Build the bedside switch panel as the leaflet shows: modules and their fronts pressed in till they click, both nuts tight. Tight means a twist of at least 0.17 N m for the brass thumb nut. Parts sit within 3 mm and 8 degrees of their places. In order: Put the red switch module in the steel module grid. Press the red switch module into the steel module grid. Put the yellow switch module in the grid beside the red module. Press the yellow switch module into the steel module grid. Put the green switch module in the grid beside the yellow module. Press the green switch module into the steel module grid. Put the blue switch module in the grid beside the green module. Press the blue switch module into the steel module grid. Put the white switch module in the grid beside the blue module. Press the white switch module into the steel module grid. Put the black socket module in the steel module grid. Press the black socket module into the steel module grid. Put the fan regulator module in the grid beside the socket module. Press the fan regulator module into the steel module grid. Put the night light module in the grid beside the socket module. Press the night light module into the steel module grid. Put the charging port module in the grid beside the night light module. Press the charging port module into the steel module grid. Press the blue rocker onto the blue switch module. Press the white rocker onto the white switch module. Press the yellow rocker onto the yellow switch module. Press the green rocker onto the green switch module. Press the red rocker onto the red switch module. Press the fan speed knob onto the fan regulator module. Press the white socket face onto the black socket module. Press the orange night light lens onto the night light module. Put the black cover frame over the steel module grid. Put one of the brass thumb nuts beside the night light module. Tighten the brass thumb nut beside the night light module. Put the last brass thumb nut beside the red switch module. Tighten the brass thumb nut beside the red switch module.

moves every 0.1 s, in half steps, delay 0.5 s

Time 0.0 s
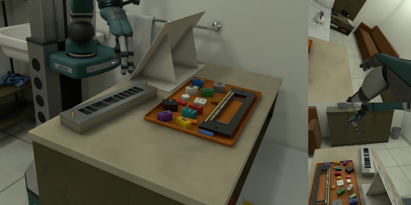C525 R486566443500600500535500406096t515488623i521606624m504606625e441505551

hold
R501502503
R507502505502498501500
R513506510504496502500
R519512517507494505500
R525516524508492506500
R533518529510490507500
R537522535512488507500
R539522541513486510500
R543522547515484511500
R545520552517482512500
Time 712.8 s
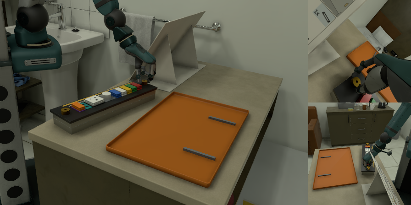C525 R501605512500600500594500466000t501536624i529558624m506545569e422482538

Rt511509497i494491496
Rt511510496i495490496
Ri496489496
Rt508512496
Rt503499500i499501500
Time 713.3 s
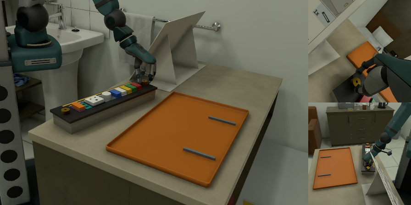C525 R501605512500600500594500466005t506533624i524561625m506545569e422482538

Rt502496500i500505500
Rt501495500
Rt496497500i503503500
Rt489500500i509499500
Rt485505500i513495500
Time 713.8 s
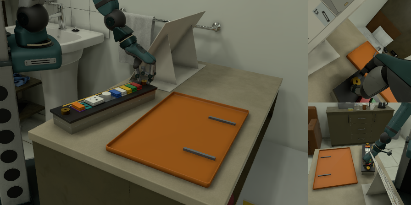C525 R501605512500600500594500466009t515530624i515563625m506545569e422483538

Rt486507500i512493500
Rt494509499i505492499
Rt504511499i498490498
Rt509512499i494489497
Rt510507500
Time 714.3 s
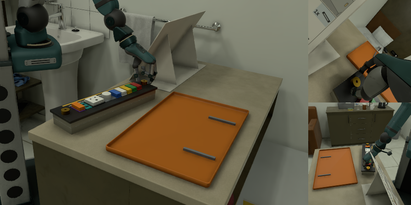C525 R501605512500600500594500466015t509526624i522567625m506545569e422482538

Rt509506500i495493498
Rt510506499i495493497
Rt510506498i494493497
Rt511507497i494492496
Rt511508497i494492496
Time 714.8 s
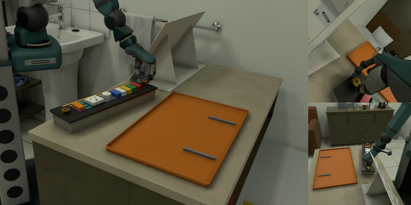C525 R501605512500600500594500466000t502537624i528557624m506545569e422482538

Rt512509496i495491496
Ri496490497
Rt510512497
Rt505500500i498501500
Rt503497500i498503500
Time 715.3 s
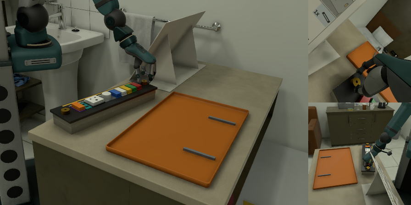C525 R501605512500600500594500466006t507532624i522561625m506545569e422482538

Rt502496500i499505500
Rt498497500i501503500
Rt492499500i507501500
Rt486503500i512496500
Rt485507500i513493500
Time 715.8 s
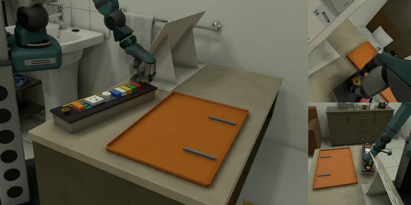C525 R501605512500600500594500466010t515530624i516564625m506545569e422482538

Rt491508499i508493499
Rt500510499i501492498
Rt507511499i495489497
Rt509511499i493489497
Rt510506500i495492498
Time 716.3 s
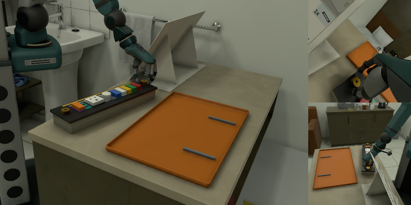C525 R501605512500600500594500466013t505527624i525565625m506545569e422482538

Rt510506499
Ri495493497
Rt511507498i494492497
Rt512508497i494492496
Rt512509497i494491496
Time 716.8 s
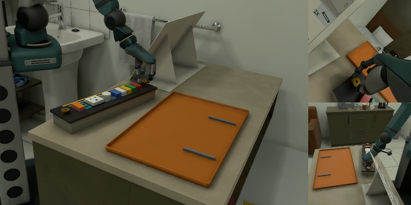C525 R501605512500600500594500465000t502536624i527558625m506545569e422482538

Rt512510497i495491496
Rt511512496i496490496
hold
Rt503499500i498502500
Rt502496500i499505500
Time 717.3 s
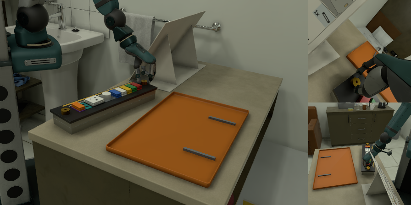C525 R501605512500600500594500466007t507532624i522561625m506545569e422482538

Rt500496500
Rt495498500i505502500
Rt488501500i511498500
Rt485506500i514494500
Rt488508500i510492500
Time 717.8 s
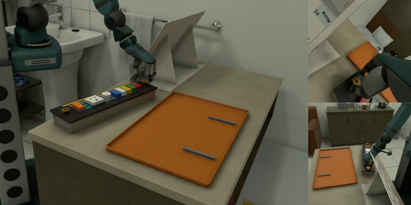C525 R501605512500600500594500466011t515529624i515565625m506545569e422482538

Rt496509499i503492499
Rt505511499i497490498
Rt510512498i494489497
Rt510507499i494491497
Rt510506499i495492497
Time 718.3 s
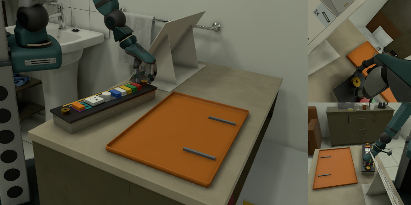C525 R501605512500600500594500466010t502529625i528564625m506545569e422482538

Rt510506499i495492497
Rt511507498i495492496
Rt512508497i494492496
Rt512509497i494492496
Rt512510497i494491496
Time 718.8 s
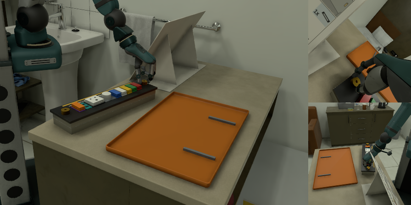C525 R501605512500600500594500465001t503536624i527559625m506545569e422482538

Rt511511497
Rt510512497i498489497
R500500500t505499500i498500500
Rt504497500i498503500
Rt503496500i499504500
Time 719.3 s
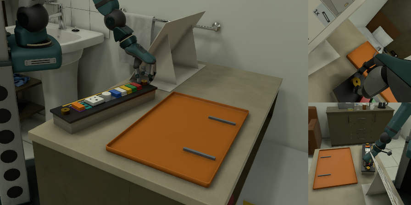C525 R501605512500600500594500466008t508531624i521562625m506545569e422482538

Rt499497499i502503499
Rt491500500i508500500
Rt485504500i513496500
Rt486507500i513493500
Rt493509499i507492499
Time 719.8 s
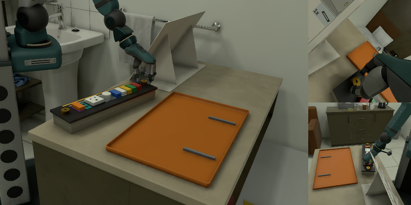C525 R501605512500600500594500466013t515527625i515566625m506545569e422482538

Rt502510499i499491498
Rt508512499i494489498
Rt509511499i494489497
Rt510506500i495492498
Rt510506499i495492497
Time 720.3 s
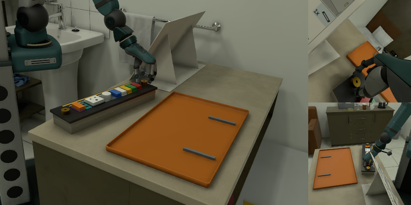C525 R501605512500600500594500466008t500530624i530562625m506545569e422482538

Rt511506498i494492496
Rt511507498i494492496
Rt512508497i494491496
Rt511509497i494491496
Rt510510496i495490496
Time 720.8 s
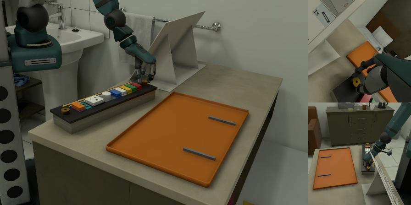C525 R501605512500600500594500465001t503536624i527559625m506545569e422482538

Rt509511496
Ri500489497
Rt502497500i499503500
Rt501495500i499505500
Rt500495500i500504500
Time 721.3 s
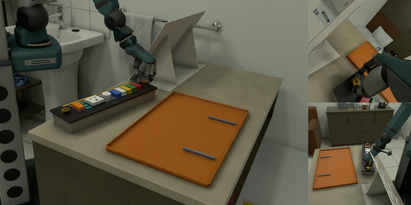C525 R501605512500600500594500466008t511531624i518563625m506545569e422483538

Rt494498500i506502500
Rt487502500i512498500
Rt485507500i514494500
Rt489508500i509492500
Rt498509500i502491499
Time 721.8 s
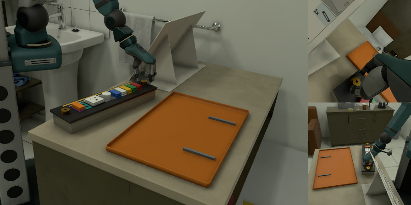C525 R501605512500600500594500466012t516528624i515566625m506545569e422483538

Rt506511499i495489497
Rt510512499i494489497
Rt510506499i495492497
Ri495493497
Rt510506499
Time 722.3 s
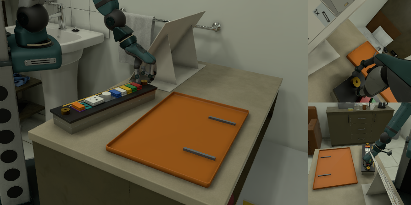C525 R501605512500600500594500466006t499532624i530561625m506545569e422482538

Rt510507498i494493497
Rt511508497i494492496
Rt512508497i494492496
Rt512510496i495491496
Ri496490497
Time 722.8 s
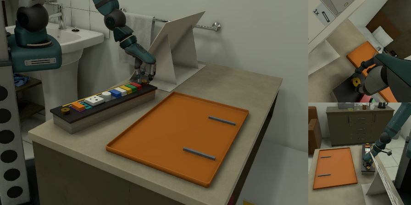C525 R501605512500600500594500466002t504535624i526558625m506545569e422482538

Rt509512496
Rt504499500i498501500
Rt503496500i499504500
Rt501496500i499505500
Rt496497500i503503500
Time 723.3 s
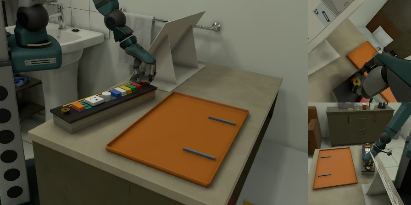C525 R501605512500600500594500466009t511530624i518563625m506545569e422483538

Rt489501500i510500500
Rt485505500i514495500
Rt486508500i512493500
Rt495508500i505492499
Rt504510499i498490498
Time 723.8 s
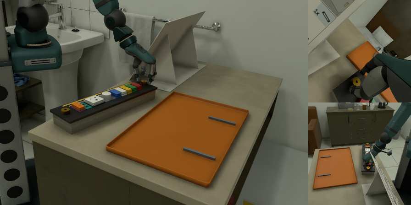C525 R501605512500600500594500466015t516526624i515567625m506545569e422482538

Rt509512499i494488497
Rt510507499
Ri495492497
Rt509506499i494493497
Rt510507498
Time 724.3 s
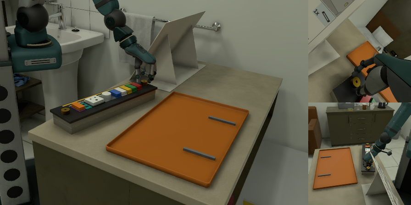C525 R501605512500600500594500466006t499532624i530561625m506545569e422482538

Rt511508497i494493496
Rt512509497i494492496
Rt512509497i494491496
Rt512511497i495490497
hold
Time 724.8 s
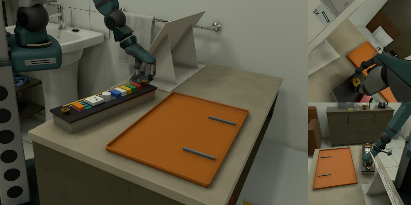C525 R501605512500600500594500466003t504534624i526559625m506545569e422482538

Rt505500500i498501500
Rt503498499i499503499
Rt502496499i499505499
Rt498497500i501503500
Rt492499500i507501500
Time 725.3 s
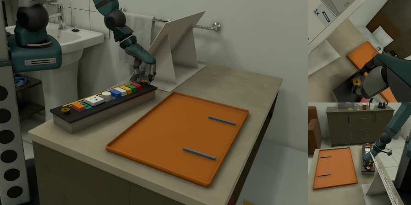C525 R501605512500600500594500466009t513530625i517563625m506545569e422483538

Rt485503500i512496500
Rt485507500i513493500
Rt491508500i508493500
Rt500510499i500492499
Rt507512499i495489498
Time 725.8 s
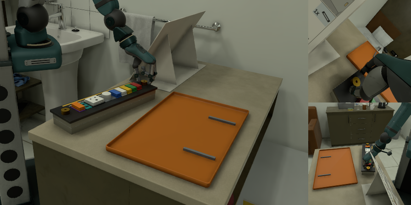C525 R501605512500600500594500466016t515526624i516568625m506545569e422482538

Rt510511499i494489497
Rt510507499i495492497
Rt510506499
Rt511506498i495492496
Rt511507498i494492497
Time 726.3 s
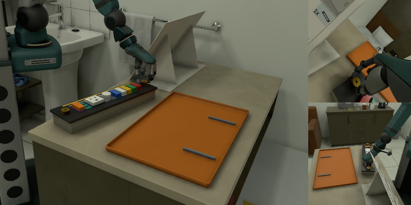C525 R501605512500600500594500465001t501535624i529559624m506545569e422482538

Rt512508497i494492496
Rt512509497i494491496
Rt512511497i495491496
Rt511512497i496490497
hold
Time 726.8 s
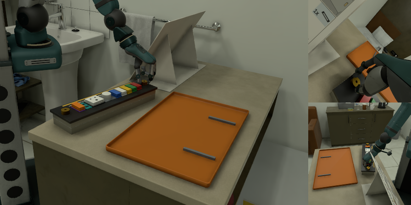C525 R501605512500600500594500465004t504534624i526560625m506545569e422482538

Rt505499500i499502500
Rt503496500i499504500
Rt502496499
Rt496498499i505502499
Rt488501500i511499500
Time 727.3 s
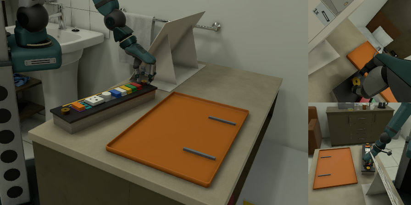C525 R501605512500600500594500466009t513530624i516563625m506545569e422483538

Rt485506500i514495500
Rt488508500i510493500
Rt497509500i504492499
Rt505510499i497490498
Rt509512499i494488497
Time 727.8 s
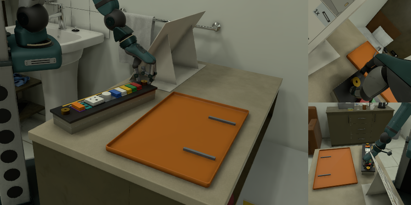C525 R501605512500600500594500466015t513526624i518567624m506545569e422482538

Rt510507500i494491498
Rt510506499
Rt510506499i494492497
Rt510507498i494492496
Rt511508497i494492496
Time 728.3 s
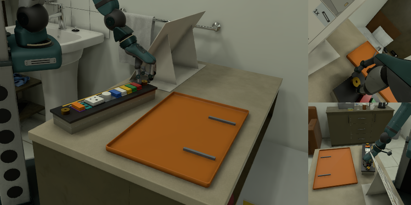C525 R501605512500600500594500466001t502536624i529558624m506545569e422482538

Rt511509497i495491496
Rt511510496i495490496
Ri496490496
Rt508512496
Rt503499500i498501500
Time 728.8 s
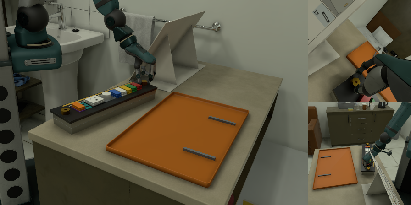C525 R501605512500600500594500466005t506533625i524561625m506545569e422482538

Rt502496500i499504500
R500500500t502495500i499505500
Rt498497500i502503500
Rt490500500i508500500
Rt485504500i513496500
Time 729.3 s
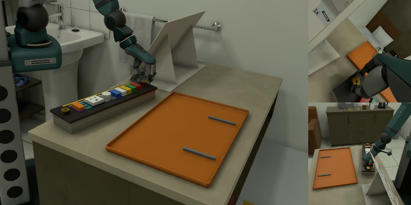C525 R501605512500600500594500466009t515530624i516563625m506545569e422483538

Rt486507500i513493500
Rt493508499i507492499
Rt502510499i499491498
Rt508512499i494489497
Rt509511499i494489497
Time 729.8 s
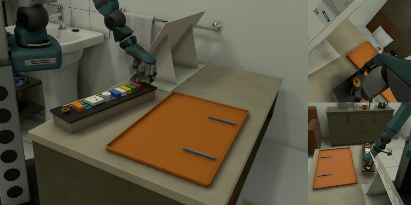C525 R501605512500600500594500466015t509526624i521567625m506545569e422483538

Rt509506500i495492498
Rt510506499i495493497
Rt511506498
Rt511507497i494492496
Rt511508497i494492496
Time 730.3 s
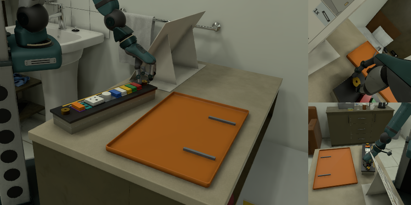C525 R501605512500600500594500465000t502537624i528558624m506545569e422483538

Rt512509497i494491496
Ri495490497
Rt510512497i497490497
hold
Rt503498500i499503500
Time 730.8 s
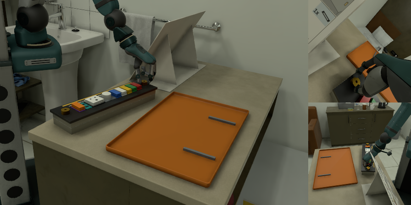C525 R501605512500600500594500466005t506533624i523561625m506545569e422483538

Rt502495500i499505500
Rt500496499
Rt494498499i506502499
Rt487503500i512498500
Rt485506500i514494500
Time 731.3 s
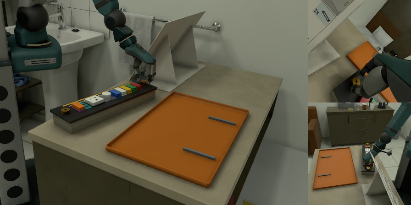C525 R501605512500600500594500466009t514530625i516563625m506545569e422483538

Rt489508500i509493500
Rt498509500i502491499
Rt506511499i496489498
Rt510512499i494488497
Rt510506499i494492497
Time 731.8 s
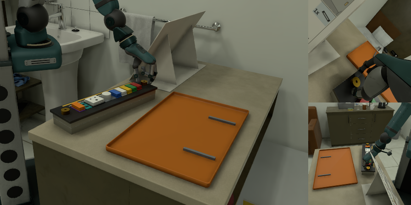C525 R501605512500600500594500465014t506527624i524566625m506545569e422483538

Rt510506499
Ri494493497
Rt511507498
Rt511508497i494492496
Rt512509497i494492496
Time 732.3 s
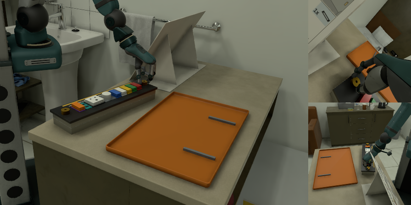C525 R501605512500600500594500465000t502536624i528557625m506545569e422483538

Rt512510497i494491496
Rt511512496
Rt510513496
Rt505499499i499501500
Rt503496500i499504500
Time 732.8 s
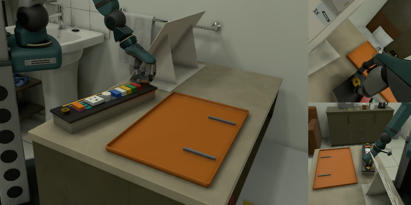C525 R501605512500600500594500466007t506532624i522561625m506545569e422483538

Rt502496500i499504500
Rt496498500i503503500
Rt489501500i509499500
Rt485505500i514495500
Rt487508500i512493500
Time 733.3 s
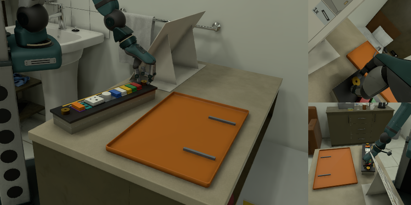C525 R501605512500600500594500465011t515528624i515564625m506545569e422483537

Rt495509499i505492499
Rt504510499i498491498
Rt509511499i494489497
Rt510507500
Ri495492497
